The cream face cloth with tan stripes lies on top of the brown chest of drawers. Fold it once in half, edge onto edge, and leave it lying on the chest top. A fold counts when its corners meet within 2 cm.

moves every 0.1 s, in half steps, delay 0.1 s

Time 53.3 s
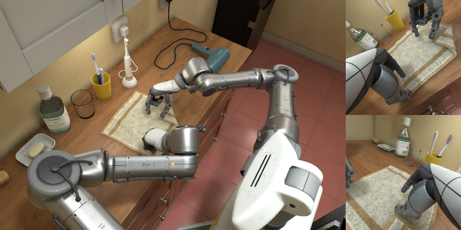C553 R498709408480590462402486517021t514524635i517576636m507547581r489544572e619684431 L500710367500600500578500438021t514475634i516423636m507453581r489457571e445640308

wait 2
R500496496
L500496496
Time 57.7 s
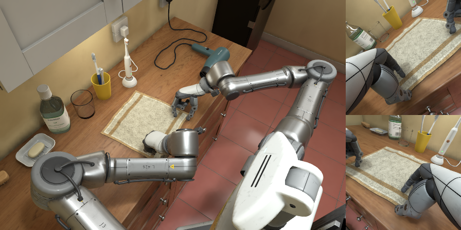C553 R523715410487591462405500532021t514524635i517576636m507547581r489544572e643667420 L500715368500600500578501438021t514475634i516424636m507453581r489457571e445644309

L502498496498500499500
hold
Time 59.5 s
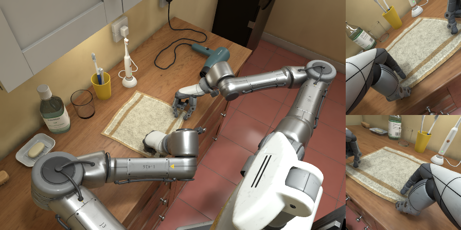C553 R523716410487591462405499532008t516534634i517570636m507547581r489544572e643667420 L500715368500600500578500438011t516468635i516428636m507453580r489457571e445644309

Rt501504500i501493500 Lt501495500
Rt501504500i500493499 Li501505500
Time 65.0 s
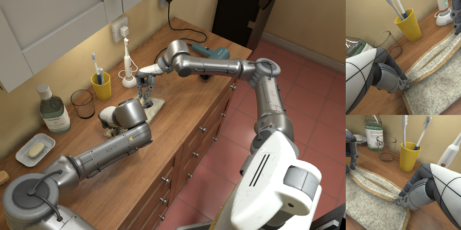C553 R484711431487591461405500532000t517541635i517559637m507548570r489546562e602681436 L462711389501600500578499438000t517456635i517437636m507452569r489454562e435646296

R501498498t498488499i499513499m500500503r500499506 Lt498515499i499490500r500501506
Rt499494500i499507500m500500502r500499505 Lt499507500i499495500m500501504r500501505
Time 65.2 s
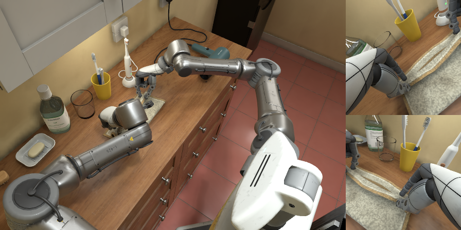C553 R484710431487591461405500532002t516537634i517563636m507548574r489544566e602681436 L462710389501600500578500438001t517461634i517435635m507452575r489456566e435646296

Rt500499500i500502500m500500502r500499503 Lm500500502
Ri500499500m500500502 Li500501500
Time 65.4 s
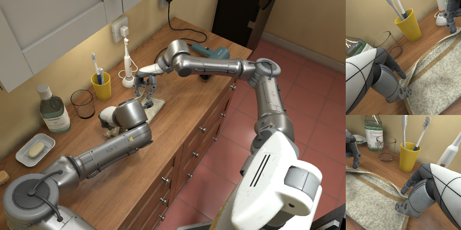C553 R484711431487591461405500532013t515530634i517572635m507547577r489544569e602681436 L462711389501600500578500438014t515470634i517428635m507453578r489456569e435646296

Rm500500502 Lt500499500
Rm500500502
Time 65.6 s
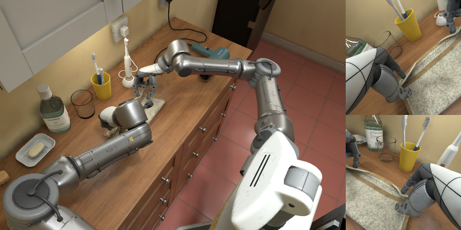C553 R484711431487591461405500532014t515529634i517573635m507547578r489543571e602681436 L462711389501600500578500438014t515471634i516428635m507453580r489457572e435646296

R502498496503500499500
R500496496508500497500
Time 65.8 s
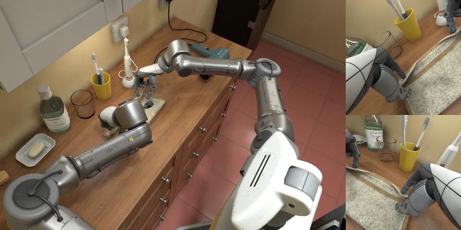C553 R484711431487591461405500532013t515530634i517572635m507547579r489543571e602681436 L462711389501600500578500438014t515471634i517428635m507453580r489457572e435646296

R500496496513500497500
R501498494517500497500 L501500498501500503500
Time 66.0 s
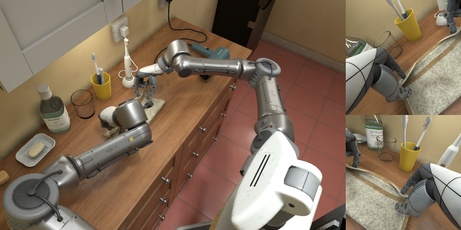C553 R484710431487592464405500532013t515530634i517572635m507547580r489543571e602681437 L462711389501600500578500438014t515470634i517428635m507453580r489457572e435646296

R501500494521500497500 L501502498504500506500
R499502493527500500500 L501504498504500509500
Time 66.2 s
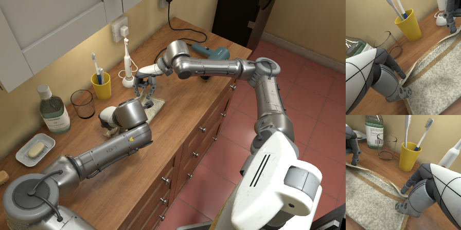C553 R484711431488594467405499532013t515530634i517572635m507547580r489543571e602681437 L462711389500600500578500438014t515470634i517428635m507453580r489457572e435646296

R493502496529502505500 L496504500507500513500
R487502500528502507500 L487502503508500515500
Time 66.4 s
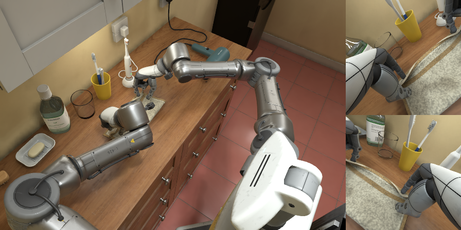C553 R484711431488597478405496532013t515530634i517572635m507547580r489543571e601681437 L462711389497600502578504438014t515470634i517428635m507453580r489457572e436646297

R480498503529502510500 L481500506510500516500
R475496505528502512500 L477498511510500516500e504502506
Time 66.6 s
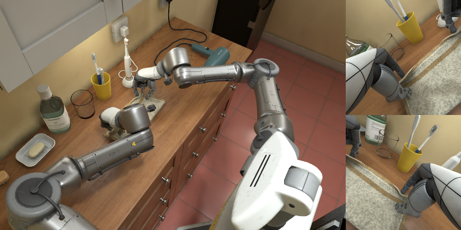C553 R483711432486598488406490532013t515530634i517572635m507547580r489543571e601682437 L460712390491600505578510438014t515470634i517428635m507453580r489457572e436647297

R475492505525504513500 L477492511509500518500
R477488506523504512500 L477488511508500515500
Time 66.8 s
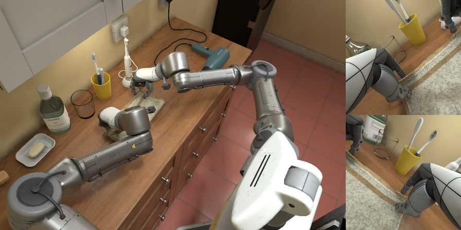C553 R480711433482598498406483531013t515530634i517572635m507547580r489543571e599685436 L457712392486599508577516438014t515470634i517428635m507453580r489457572e436647298

R479484505518502509500 L478482509507500513500
R482476504513502505500 L481476506505500507500
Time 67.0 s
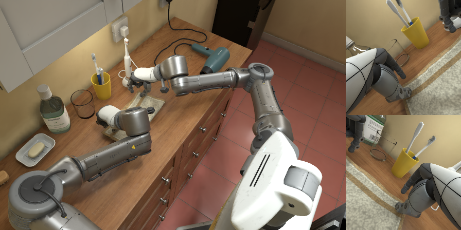C553 R478710434479598505408478531013t515530634i517572635m507547580r489543571e597687436 L455711393481598510576521438014t515470634i517428635m507453580r489457572e436647298

R490462502508502502500 L490460502504500504500
R499442497 L499442497e506464496
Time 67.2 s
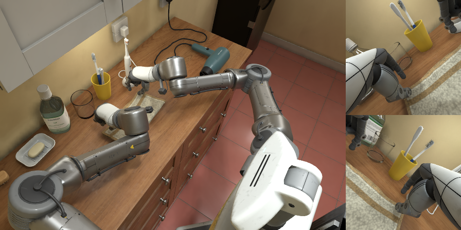C553 R475709436476597510408474530013t515530634i517572635m507547580r489543571e595688436 L453709394477597512575525439014t515470634i517428635m507453580r489457572e436646298

R504444496502500501500 L504446496
R504468496 L506468496
